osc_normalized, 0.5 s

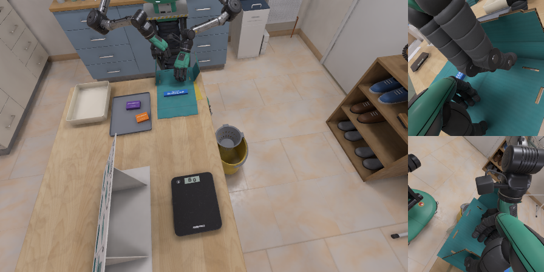R 405 -56 992, 0 -27 -96, 1 96 -27, 37, tips 15 21 124, 21 73 125, 4 73 125, -13 73 122, -27 75 109. L 461 45 898, 1 -1 -100, -86 51 -1, 37, tips 15 -21 124, 21 -74 126, 4 -73 125, -13 -73 121, -28 -75 110. Base. Camera 1391 65 1657, -55 6 -83, 14 99 -2

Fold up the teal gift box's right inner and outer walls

[-0.002, 0.088, -0.023, -0.122, 0.002, -0.001, 0.26, 0.000, 0.000, 0.000, 0.000, 0.000, 0.000, 0.000, 0.000, 0.000, 0.000, 0.000, 0.000, 0.000, 0.000, 0.000, 0.000, 0.000, 0.000, 0.000, 0.000, 0.000, 0.21, 0.000, 0.000, 0.000, 0.000, 0.000, 0.000, 0.000, 0.003, 0.006, 0.000, 0.000, 0.000, 0.000, 0.000, 0.000, 0.000, 0.000, 0.000]
